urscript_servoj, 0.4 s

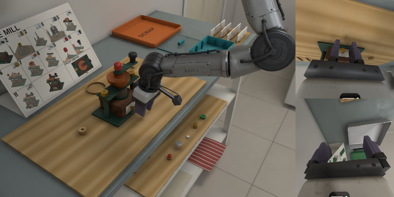R joints 49 24 -36 87 46 -115 35, 583 -213 1225, 0 0 -100, 0 100 0, 94. L joints 11 38 -78 111 22 -64 -18, 192 107 910, 0 -22 -98, 100 -3 1, 29. Torso joints 632. Base. Camera 829 525 1526, -68 -42 -60, -53 85 0
servoj([0.8538, 0.4129, -0.6252, 1.5210, 0.8092, -2.0110, 0.6059]) # right
rq_move(0) # right
servoj([0.1863, 0.6666, -1.3582, 1.9442, 0.3836, -1.1219, -0.3095]) # left
rq_move(177) # left
set_torso([0.632])
set_base([0.000, 0.000, 0.0000])

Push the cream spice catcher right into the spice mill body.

servoj([0.2155, 0.8379, -1.3159, 2.2090, 0.4599, -1.2259, -0.2892]) # left
set_base([0.000, 0.000, 0.0002])
